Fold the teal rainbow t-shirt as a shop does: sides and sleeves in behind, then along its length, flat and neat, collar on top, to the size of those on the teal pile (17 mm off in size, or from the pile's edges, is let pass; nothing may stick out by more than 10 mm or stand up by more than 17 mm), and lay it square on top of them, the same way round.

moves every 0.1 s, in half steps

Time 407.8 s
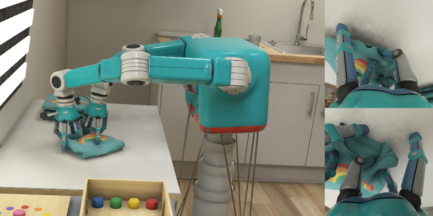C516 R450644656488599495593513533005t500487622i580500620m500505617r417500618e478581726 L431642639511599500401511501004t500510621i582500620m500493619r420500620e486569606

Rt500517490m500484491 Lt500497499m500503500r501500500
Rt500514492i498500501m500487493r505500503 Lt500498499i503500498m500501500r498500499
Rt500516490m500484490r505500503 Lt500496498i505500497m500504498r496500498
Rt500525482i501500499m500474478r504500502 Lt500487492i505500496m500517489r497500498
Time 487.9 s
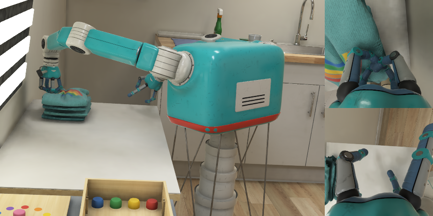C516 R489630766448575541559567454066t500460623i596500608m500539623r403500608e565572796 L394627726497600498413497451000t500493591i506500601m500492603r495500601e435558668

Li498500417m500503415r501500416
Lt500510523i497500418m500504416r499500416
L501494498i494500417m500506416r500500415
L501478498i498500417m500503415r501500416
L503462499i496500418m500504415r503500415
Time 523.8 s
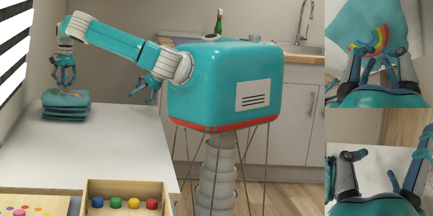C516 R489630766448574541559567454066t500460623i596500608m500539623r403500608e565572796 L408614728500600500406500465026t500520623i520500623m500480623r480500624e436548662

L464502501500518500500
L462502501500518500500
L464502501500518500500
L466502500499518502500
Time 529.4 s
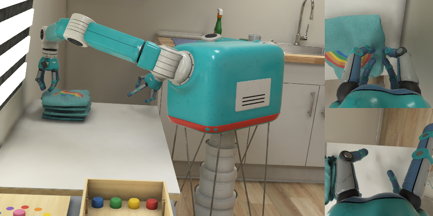C516 R489630766448574541559567454066t500460623i596500608m500539623r403500608e565572796 L394617717496600496431494428026t500520623i520500623m500480623r480500624e434550659

L501530490
L501526498
L503520499
L503514499
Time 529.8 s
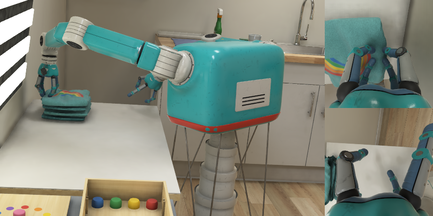C516 R489630766448574541559567454066t500460623i596500608m500539623r403500608e565572796 L394624716496600496431495428025t500520623i520500623m500481623r480500624e434552659

L500512500
L500508500m500499500
L501506498
hold
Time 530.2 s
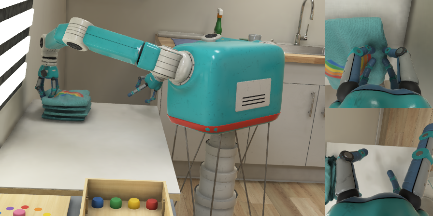C516 R489630766448574541559567454066t500460623i596500608m500539623r403500608e565572796 L394625716496600496431495428025t500520623i520500623m500481623r480500624e434553659

hold
hold
L501484498m500498501
L501468498i500500501m500497501r501500499
L500462500501506498500
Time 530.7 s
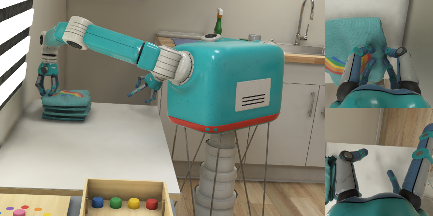C516 R489630766448575541559567454066t500460623i596500608m500539623r403500608e565572796 L394621716496600496430495429026t500520623i520500623m500480623r480500623e434552659

L501466503503512499500m500499500
L501472509503518499500m500501500
L500478519503524497500
L500484525503524497500r499500501
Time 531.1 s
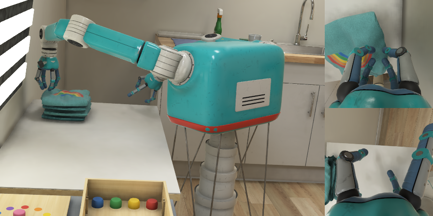C516 R489630766448574541559567454066t500460623i596500608m500539623r403500608e565572796 L394616719498600499420498440026t500520623i520500624m500480623r481500623e434551660

L500488527501522496500
L500490527501520496500
L501494523503516499500
L500496513
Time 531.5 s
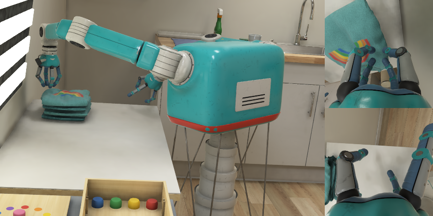C516 R489630766448575541559567454066t500460623i596500608m500539623r403500608e565572796 L394615725500600500413500451026t500520623i520500624m500480623r480500624e435552665

L501496504500502500500
hold
hold
L503496497500508500500
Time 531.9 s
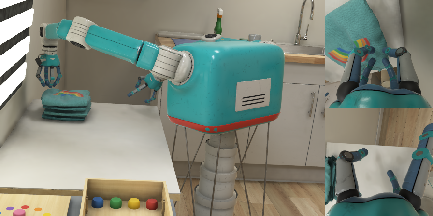C516 R489630766448575541559567454066t500460623i596500608m500539623r403500608e565572796 L394615725500600500412500452026t500520623i520500624m500480623r480500624e435553666

L506494495500516500500
L509494497500520500500
L512494495500522500500
L510494495500520500500
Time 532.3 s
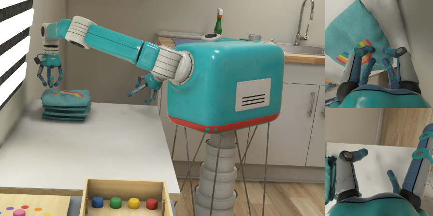C516 R489630766448575541559567454066t500460623i596500608m500539623r403500608e565572796 L396614725500600500406500466026t500520623i520500624m500480623r480500624e435552665

L508494496500518500500
hold
hold
hold
Lt500503501i504500501m500497501r496500501
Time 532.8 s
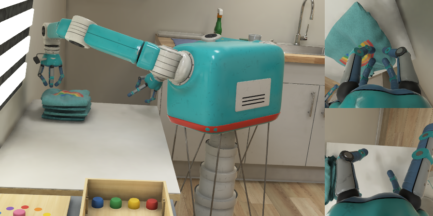C516 R489630766448575541559567454066t500460623i596500608m500539623r403500608e565572796 L396614724500600500404500472026t500520623i520500624m500480623r480500624e435551664

Lt500516505i522500504m500485504r480500504
Lt500532505i545500501m500466504r458500502
Lt500541500i562500490m500455499r441500492
Lt500535496i553500483m500462496r448500485
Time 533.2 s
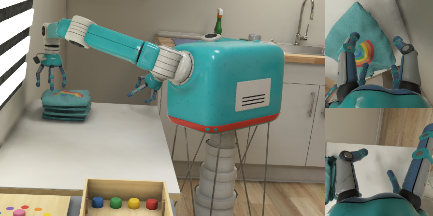C516 R489630766448575541559567454066t500460623i596500608m500539623r403500608e565572796 L396614724500600500404500472100t500557627i572500624m500443627r431500625e435552664

Lt500523495i529500487r464500483
Li513500492r482500488
Li509500493r491500493
hold
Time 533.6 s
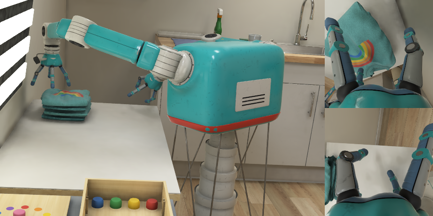C516 R489630766448575541559567454066t500460623i596500608m500539623r403500608e565572796 L396614724500600500404500472126t500573623i594500611m500428624r406500611e435552664

Lt500497501m500503501
L503498499500502500500t500489503i500500499m500515504r500500499
L503500499t500495499i501500499m500504499r499500499
L501500498m500500498
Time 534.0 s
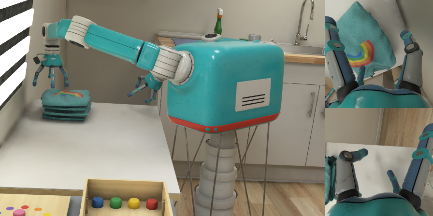C516 R489630766448575541559567454066t500460623i596500608m500539623r403500608e565572796 L396615724500600500404500473115t500565625i595500610m500437626r406500611e435552664

L501500498t500500498m500497497
L500500500502502501500t500498500m500501499
L500500500t500492502i498500502m500513502r499500499
L501500498t500497500i499500500m500502500r498500498
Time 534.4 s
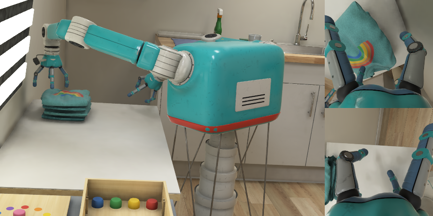C516 R489630766448575541559567454066t500460623i596500608m500539623r403500608e565572796 L396615725500600500404500474108t500562624i596500609m500440624r406500611e435552663

L503500499t500497499m500503499
L503500499500502500500m500500499
Lt500497499i502500498m500503499
L501500498t500497500m500504500
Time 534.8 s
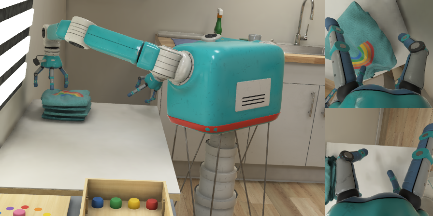C516 R489630766448575541559567454066t500460623i596500608m500539623r403500608e565572796 L396616724500600500403500474103t500559623i593500611m500442623r406500611e435552663

L502500501t500496500m500504500
L502500501500502500500t500496500m500505500
Lt500491500
L501500498m500504500
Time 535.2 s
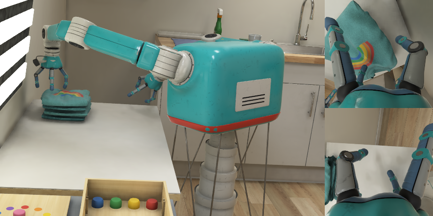C516 R489630766448575541559567454066t500460623i596500608m500539623r403500608e565572796 L396617725500600500403500475093t500554623i593500611m500447623r406500611e435553663

Lt500498500m500505500
Lt500501500
Lt500499500
hold
Lt500495500i502500498m500510499r499500499
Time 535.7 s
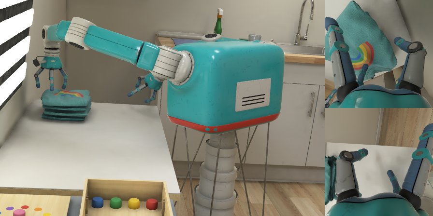C516 R489630766448575541559567454066t500460623i596500608m500539623r403500608e565572796 L396617725500600500403500475085t500550623i593500611m500451623r406500611e435553663

L503502499t500500501i503500497m500502500r498500498
L506512502t500501500i502500498m500498500r497500497
L508518502501500498500t500499500i502500498m500497500
L506522502501500496500t500499500r498500498
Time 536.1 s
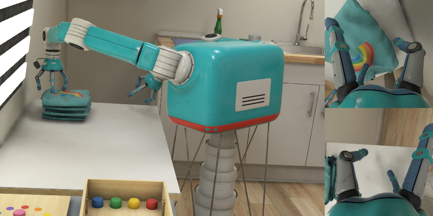C516 R489630766448575541559567454066t500460623i596500608m500539623r403500608e565572796 L397620725500600500403500475082t500548623i592500612m500453623r406500611e434554664

L504522499501500496500i504500497m500503500r497500498
L503518499502500494500t500495500i503500497m500509500r498500498
L503514499502500494500t500498500i504500497m500503500r497500498
L503512499502500494500t500492499i500500499m500510499r501500500
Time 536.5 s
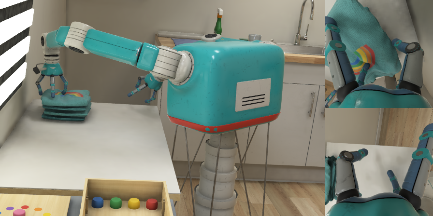C516 R489630766448575541559567454066t500460623i596500608m500539623r403500608e565572796 L398624725504600501403505475073t500545623i595500610m500458623r405500609e434557664

L504506499t500498500i502500499m500499500r499500499
L504502499501500498500m500497500
L504498499t500499500m500498500r498500498
L506496500499500504500t500499500m500499500r497500497
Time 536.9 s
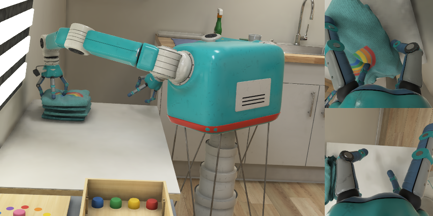C516 R489630766448575541559567454066t500460623i596500608m500539623r403500608e565572796 L398626725507600502403507475070t500542623i596500608m500458623r406500611e434558665

L506494500498500506500t500496500m500505500
L506494500498500506500t500488498i496500503m500517497r499500499
L506494502498500506500t500478494i495500504m500531490r501500501
L506494502498502506500t500474491i495500504m500535485r504500503
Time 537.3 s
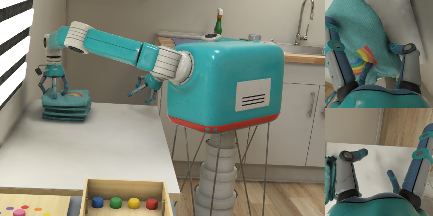C516 R489630766448575541559567454066t500460623i596500608m500539623r403500608e565572796 L399625726502600500403502475043t500530621i593500611m500473620r408500612e434556664

L506496500t500483494i495500504m500522491r505500504
L507498498t500495500i495500504m500505501r505500504
L504496499t500502503i497500502m500496505r503500502
L504496499t500508504i502500499m500488507r498500498
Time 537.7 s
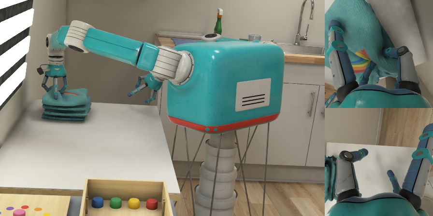C516 R489630766448575541559567454066t500460623i596500608m500539623r403500608e565572796 L400625726501600500403501476012t500516618i589500614m500491615r412500616e434556664

L506498500t500511504i507500495m500483507r496500497
L506498500t500512504i507500494m500482506r489500491
L506496500t500531502m500490503r490500492
L506496500t500522501
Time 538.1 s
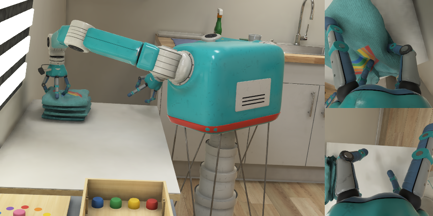C516 R489630766448575541559567454066t500460623i596500608m500539623r403500608e565572796 L402625726501600500403501476048t500535624i593500611m500473623r407500611e434555663

L506498500t500511500m500501501
L506498502t500496499
Lt500491499
L504496499501500503500t500488500
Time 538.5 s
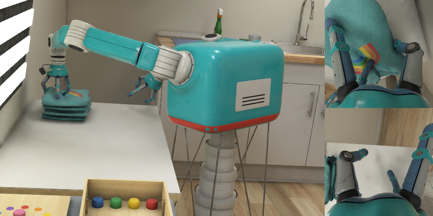C516 R489630766448575541559567454066t500460623i596500608m500539623r403500608e565572796 L402625726501600500403501476054t500542623i592500612m500474623r404500608e434555663

L503494499500500506500t500488500m500499500
L503494499498500512500t500488500
L500494500495500515500t500492497i503500498m500516494r501500501
L498492499495500515500t500486494i499500500m500528487r504500504e506480506
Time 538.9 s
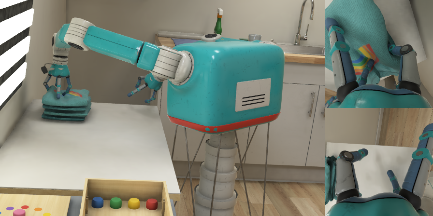C516 R489630766448575541559567454066t500460623i596500608m500539623r403500608e565572796 L402625726495600499403494476041t500529623i592500612m500475623r404500608e434553663

L498494499497500510500t500490496i501500500m500522490r504500503e506486502
L497494497498500506500t500499500i501500499m500500499r501500501
L495496496t500512504i504500497m500476508r497500498
L495494496t500515504m500469509
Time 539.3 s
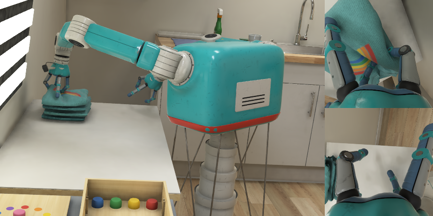C516 R489630766448575541559567454066t500460623i596500608m500539623r403500608e565572796 L401624726488599497404487476023t500524621i594500610m500488618r405500610e435551663

L497496497499500502500t500508503i502500498m500479506
L497496497t500508501m500485502r498500498
L496496499t500505500
L494496498501500503500t500507500m500490500
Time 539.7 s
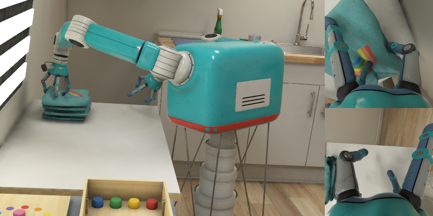C516 R489630766448574541559567454066t500460623i596500608m500539623r403500608e565572796 L400624726487599496404486476058t500537623i594500611m500465623r405500610e435551663

L495496496i502500498m500494500
L495494496t500505500i502500498m500492500
L494494498499500502500t500506500m500491500
L494496498i502500498m500493500
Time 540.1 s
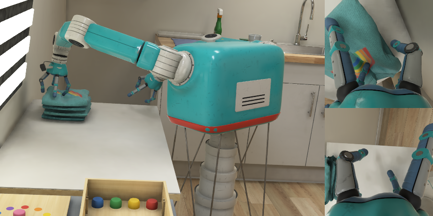C516 R489630766448574541559567454066t500460623i596500608m500539623r403500608e565572796 L399623725486599497404485476073t500543623i593500612m500457623r405500610e435551663

Lt500504500i502500498m500497500
Lt500502500i502500498m500499500
Li502500498
Li502500498
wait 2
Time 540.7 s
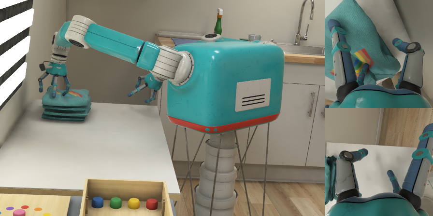C516 R489630766448575541559567454066t500460623i596500608m500539623r403500608e565572796 L398623725485599497404485476079t500547623i590500614m500454623r405500610e435551663

L501484498501500498500i504500497m500499500
L499472496502500494500
L499468489504500489500
L500472481502500486500i503500497m500501500
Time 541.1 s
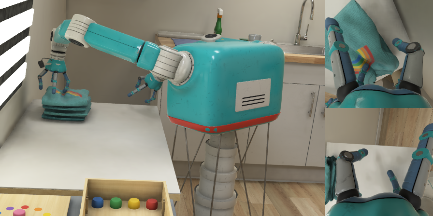C516 R489630766448575541559567454066t500460623i596500608m500539623r403500608e565572796 L398620725488599498404488476080t500547623i592500612m500453623r405500610e435550662

L501482469502500486500i503500497m500501500
L505490464504500489500r499500499
L503498463502500492500t500499500i502500498r498500498
L504502468502498494500i504500497m500501500r499500499
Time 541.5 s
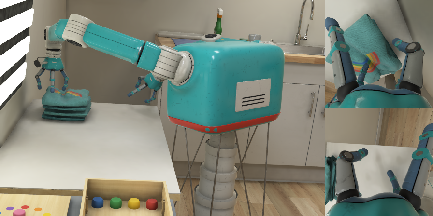C516 R489630766448574541559567454066t500460623i596500608m500539623r403500608e565572796 L398617718498600500403498476079t500547623i593500612m500454623r405500610e434550655

L505508478t500496499i503500497m500507499r499500499
L502514486501500498500t500498500i504500497m500502500
L502518492501500496500t500494499i502500498m500508499
L503520497501500496500t500499500i503500497m500501500r498500498
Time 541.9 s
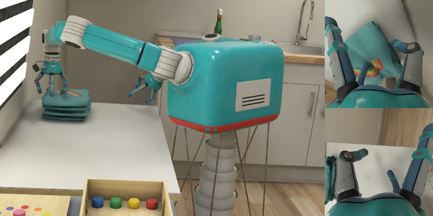C516 R489630766448575541559567454066t500460623i596500608m500539623r403500608e565572796 L399620714501600501403501475071t500543623i594500610m500458623r406500611e433551652

L503520499501500496500m500499500r497500497
L504518499502500494500t500500501m500498501
L504514499502500492500
L502508501502500494500t500498500m500502500r498500498
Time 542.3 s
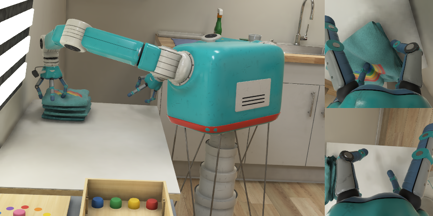C516 R489630766448575541559567454066t500460623i596500608m500539623r403500608e565572796 L399625714505600501403505475070t500542623i596500608m500458623r406500610e433554653

L504504501t500494499i499500501m500510499r499500499
L506500500501500498500t500487497i496500503m500520496r501500501
L506496500500500500500t500478494i495500504m500530490r503500502
L504494499499500504500t500481494i495500504m500525490r505500504
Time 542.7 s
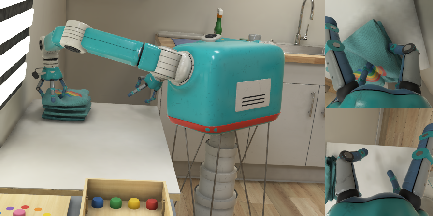C516 R489630766448575541559567454066t500460623i596500608m500539623r403500608e565572796 L400626715507600502403507475038t500528621i593500611m500476620r408500612e432554653

L506494500498500508500t500490498i495500504m500512497r506500504
L506494500498500508500t500498501i495500503m500501502
L506494500498500506500t500504503i499500501m500494505r501500500
L506496500499500504500t500508503i505500497m500488505r494500496
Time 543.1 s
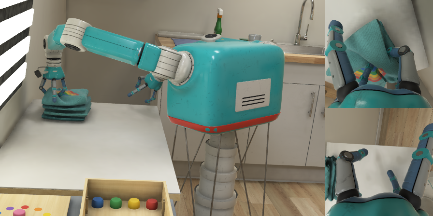C516 R489630766448574541559567454066t500460623i596500608m500539623r403500608e565572796 L401625715502600501403502475019t500519619i588500615m500486617r413500616e433553652

Lt500511504i506500496m500484505r491500493
L506496500t500506502i506500495m500489503
L506496500t500503501
L506498500t500499500m500499501
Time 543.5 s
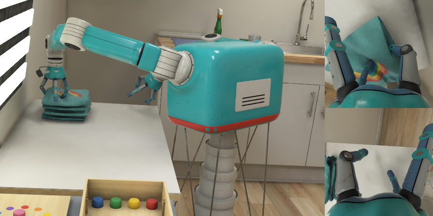C516 R489630766448575541559567454066t500460623i596500608m500539623r403500608e565572796 L402625715501600500403501475043t500529623i595500610m500473622r405500609e433552652

L506498500t500494499i499500500m500507499r501500501
Lt500488496i495500504m500516494r505500504
L504496501499500502500t500484493i495500504m500522490
L503496499499500504500t500489496i496500503m500515494r504500503
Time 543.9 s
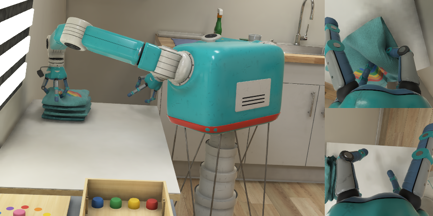C516 R489630766448575541559567454066t500460623i596500608m500539623r403500608e565572796 L403625715501600500403501475019t500518619i592500612m500486618r408500612e433552652

L503494499499502510500t500498500i499500501m500503499r501500501
L501494498498500514500t500508504i503500498m500489505r497500498
L500492500498500514500t500515504i505500496m500480506r495500496
L498492499496500511500t500510503m500485505
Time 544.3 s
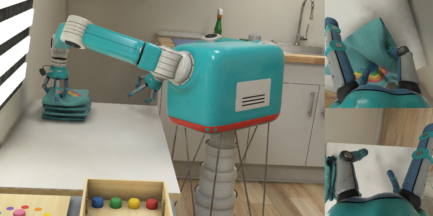C516 R489630766448574541559567454066t500460623i596500608m500539623r403500608e565572796 L403624715492600498403492476028t500522621i594500611m500481620r406500610e433550652

L497494497498500508500t500511502i503500498m500485503
L495496496499500504500t500504501m500494501
L494496498499500502500t500508500m500491500
L496496499499500502500t500503500m500496501
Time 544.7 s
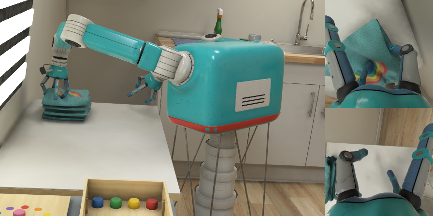C516 R489630766448574541559567454066t500460623i596500608m500539623r403500608e565572796 L402624715488599497404488476050t500532623i596500608m500469623r405500609e433550652

L497496497t500507500m500492501
L495496496499500502500t500504500m500495500
L495496496t500507500m500491500
L494496498499500502500t500503500m500494500
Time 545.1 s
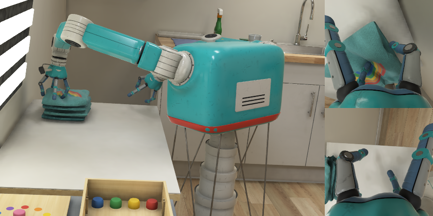C516 R489630766448575541559567454066t500460623i596500608m500539623r403500608e565572796 L400624715487599496404487476064t500539623i596500608m500462623r405500609e433550652

L494494498t500506500m500490500
L497496497m500491499
hold
Lm500495499
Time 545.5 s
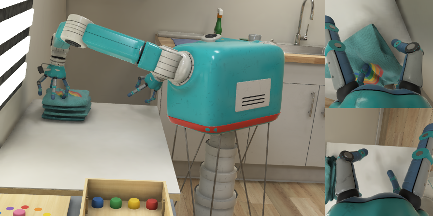C516 R489630766448575541559567454066t500460623i596500608m500539623r403500608e565572796 L399623714487599496404486476078t500544623i596500608m500453623r405500609e433550652

Lm500498500
hold
Lm500501501
L500494500
L503482499m500502501
L503470499m500502500
